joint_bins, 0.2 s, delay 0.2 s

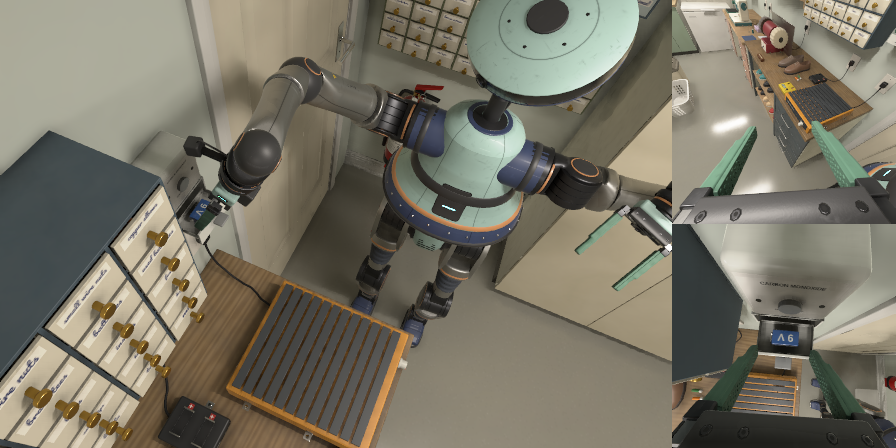R joints 138 32 -126 55 -82 111 96, 501 -418 1352, 2 -45 -89, -100 -1 -2, 75. L joints 103 104 -41 135 -56 79 26, 295 282 1343, 71 -40 -58, -39 -91 16, 80. Torso joints 448. Camera 865 -78 2079, -50 -14 -85, -40 92 8

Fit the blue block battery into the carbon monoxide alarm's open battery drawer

128 120 133 129 132 131 139 255 128 128 128 128 128 128 128 255 128
